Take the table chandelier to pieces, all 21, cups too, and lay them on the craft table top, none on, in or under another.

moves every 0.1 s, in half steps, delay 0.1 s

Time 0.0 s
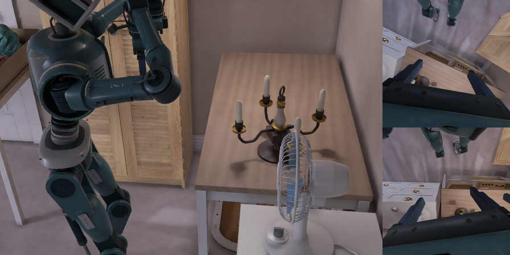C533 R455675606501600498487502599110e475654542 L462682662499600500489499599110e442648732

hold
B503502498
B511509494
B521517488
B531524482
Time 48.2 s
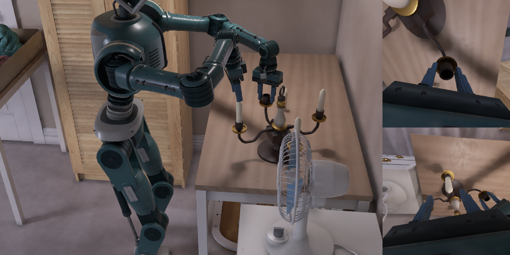C533 R533711625518598501485502599063e499664554 L567744674499600500428500569042e520687733

L498500501500604500500e502488501
L500500500500604500500
L500500500500604500500
L501500502500604500500
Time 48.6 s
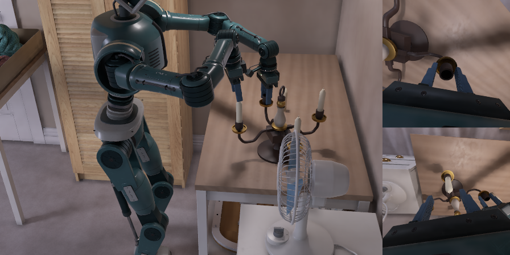C533 R533711625518598501485502599063e499664554 L566744673500600500487500599042e520685734

L501500502500604500500
L502500499500604500500e503490497
L502500499502604499500e503488497
L499498498500604500500e501492498
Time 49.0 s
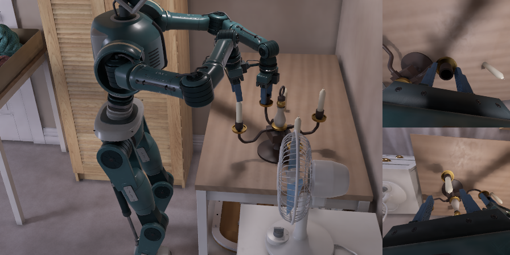C533 R533711625517598501485502599063e499664554 L566744674500600500559500580042e520684734

L499498498500606500500e501494498
L500500500500604500500e501494498
L500502500500604500500e502496499
L500500500500604500500e500496500
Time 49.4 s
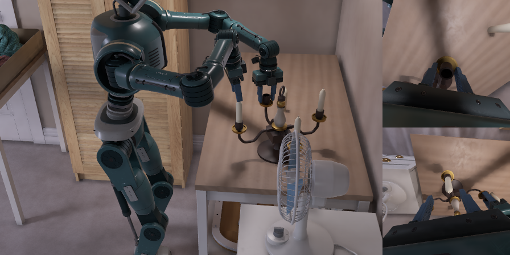C533 R533711625518598501485502599063e499664554 L566744674500600501600500507042e521682733

L500500500500604500500e500496500
L500498500500606500500e500494500
L500500500500606500500e501496502
L501500502500604500500e501496502
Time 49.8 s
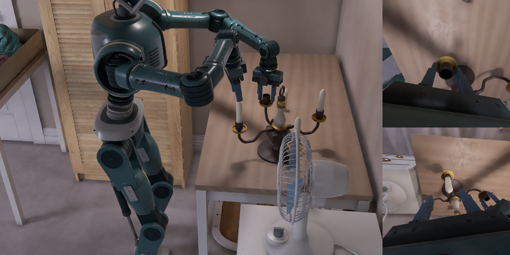C533 R533711625517598501485502599063e499664554 L566744675500600500576500435042e521681733

L501500502500604500500e499496502
L500498500500604500500e500496500
L499500498499604498500e500498500
L500500500500602500500e499498502
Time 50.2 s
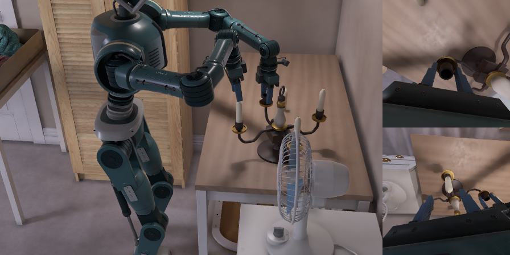C533 R533711625517598501485502599063e499664554 L566744675501600500509500400042e521681733

L501500502500592500500e501496502
L501502502500580500500e502498499
L500500500500558500500
L500498500500536500500
